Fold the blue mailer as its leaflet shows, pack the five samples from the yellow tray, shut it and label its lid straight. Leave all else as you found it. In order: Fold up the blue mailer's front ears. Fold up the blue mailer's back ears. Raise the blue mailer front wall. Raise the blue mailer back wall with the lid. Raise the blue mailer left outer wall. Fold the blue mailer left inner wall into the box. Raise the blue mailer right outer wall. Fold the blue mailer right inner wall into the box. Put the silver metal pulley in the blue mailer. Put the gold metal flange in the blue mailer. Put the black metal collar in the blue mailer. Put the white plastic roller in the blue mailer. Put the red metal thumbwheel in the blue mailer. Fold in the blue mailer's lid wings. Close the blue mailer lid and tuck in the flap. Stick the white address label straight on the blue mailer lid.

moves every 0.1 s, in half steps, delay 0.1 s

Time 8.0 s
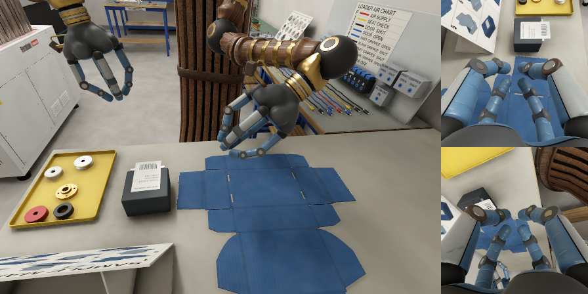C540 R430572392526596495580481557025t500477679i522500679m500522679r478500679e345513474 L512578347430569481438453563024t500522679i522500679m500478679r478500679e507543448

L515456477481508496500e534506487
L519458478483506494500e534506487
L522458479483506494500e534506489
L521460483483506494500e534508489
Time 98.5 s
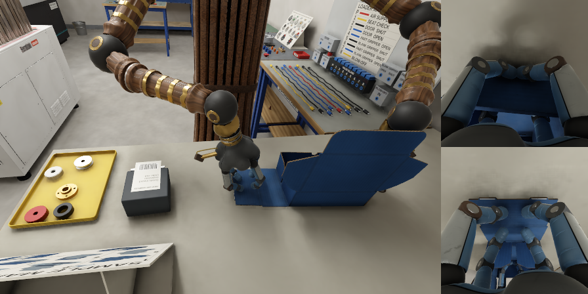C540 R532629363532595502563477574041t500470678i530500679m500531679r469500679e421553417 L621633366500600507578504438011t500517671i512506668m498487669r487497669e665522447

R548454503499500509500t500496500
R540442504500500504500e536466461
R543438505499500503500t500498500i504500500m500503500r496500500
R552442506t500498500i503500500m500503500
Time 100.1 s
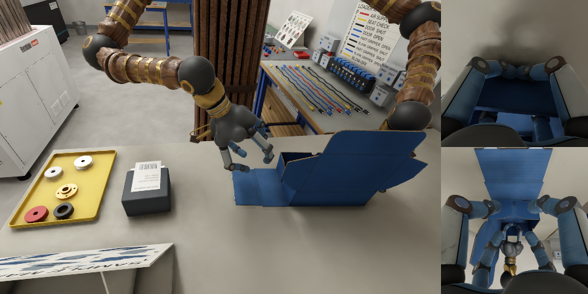C540 R530602363560580502553458574072t500454679i545500679m500546679r454500679e409557429 L621633366499600507578505438011t500517671i512506668m498487669r487497669e666522447

R472516500501498491500
R489506500501500497500
hold
hold
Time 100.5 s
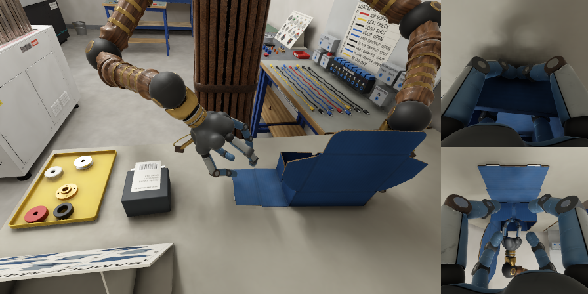C540 R523605363567574503549453574074t500453679i547500679m500547679r453500679e405561438 L621633366500600507578505438011t500517671i512506668m498487669r487497669e665522447

hold
hold
R498500501
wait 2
R498502501501500502500t500502500i498500500m500499500r502500500 L498514505
R498506501500500506500t500508500i493500500m500493500r508500500 L498516505
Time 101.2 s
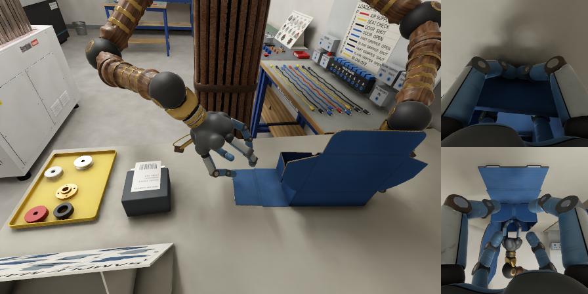C540 R523605363567574503549453573074t500453679i547500679m500547679r453500679e405561437 L621633366500600507578505438011t500517671i512506668m498487669r487497669e665522447

R496512500499500513500t500512500i488500500m500488500r513500500 L498520505e491506493
R496514500498500518500t500512500i488500500m500488500r513500500 L498522505
R493516498500500522500t500512500i488500500m500488500r513500500 L498524505
R493520498500500522500t500511500i488500500m500488500r511500500 L498524505
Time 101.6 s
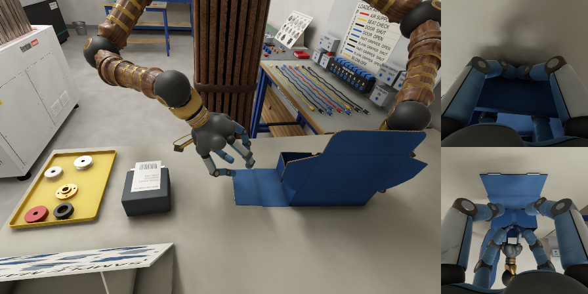C540 R522608362560580503553458574054t500464679i537500679m500538679r464500679e406558434 L621633366500600506578504438010t500516671i512506668m498487669r487497669e665521447

R493520498498500522500t500506500i495500500m500493500r506500500
R496520500498500524500t500504500i494500500m500494500r505500500e510472460
R497532499499500526500t500503499i496500499m500497499r504500498e520474456
R502548499499500526500t500506498i492500497m500493497r509500496e531482458
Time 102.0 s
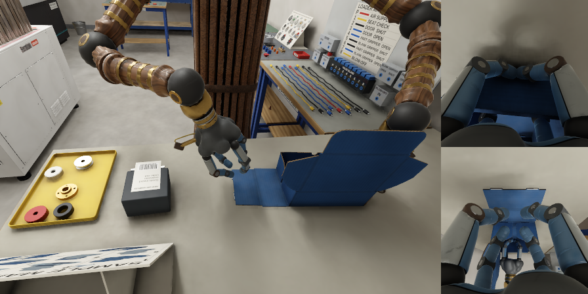C540 R519614362543590502560469574033t500474679i527500679m500527679r474500680e408552425 L621634365500600506578504438010t500516670i512506668m498487669r487497669e665522447

R507562502499500526500t500501500i499500500m500498500r501500500
R506566500498500522500t500499501
R505558502499500513500t500497501r496500502
R501542502498500507500
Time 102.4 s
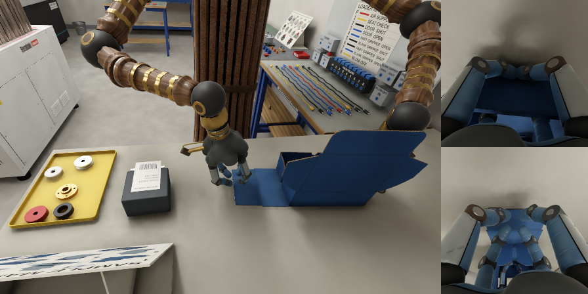C540 R520626362528596502564480574028t500477679i524500678m500524678r477500678e414552420 L621634365500600506578504438010t500516670i512506668m498487669r487496669e665522447

R498522501r499500500
hold
hold
R505508502t500496502i502498501
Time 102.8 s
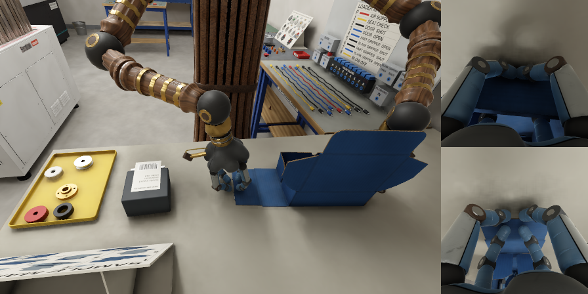C540 R520631362525597501565482574027t500478677i523501678m500525679r475500679e417552420 L621634365500600506578504438010t500516670i512506668m498487669r487496669e665522447

R511508502t500495503
R522508502i503498502
R529504504t500494503
R523490504i504500502
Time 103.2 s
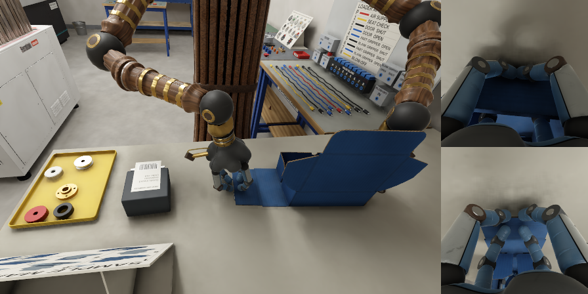C540 R522631362525597501565483574027t500478677i523499678m500525679r475500679e418552418 L621634365500600506578504438010t500516670i512506668m498487669r487496669e665522446

R516474503t500494503
R516462503
R519458504t500501500i498505500
R520466503t500503499i497506499
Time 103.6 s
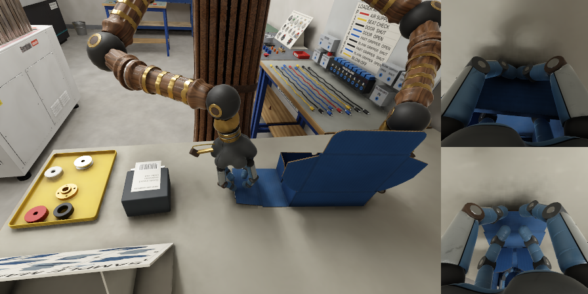C540 R525626362524597501565483574035t500470681i529496680m500525679r475500679e420551417 L621634365500600506578504438010t500516670i512506668m498487669r487496669e665522447

R520476503t500504498i496506499
R516488503t500505497i495507498
Rt500506497i494508498
Rt500507497i493509497
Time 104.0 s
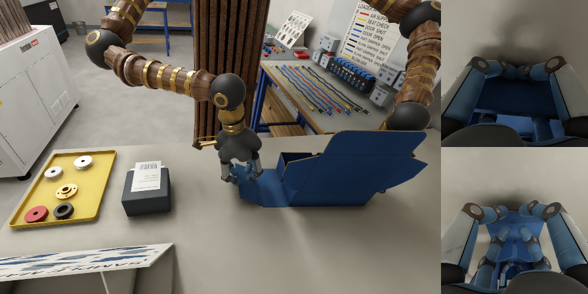C540 R527621362524597501565483574035t500470681i529496681m500525679r475500679e420549415 L621634365500600506578504438010t500516670i512506668m498487669r487497669e665522447

R510500503t500503499i491510497
R510498505500500496500t500500501i490510496
R519490504t500499501i488511495e506496493
R529482504i487512495e514492486
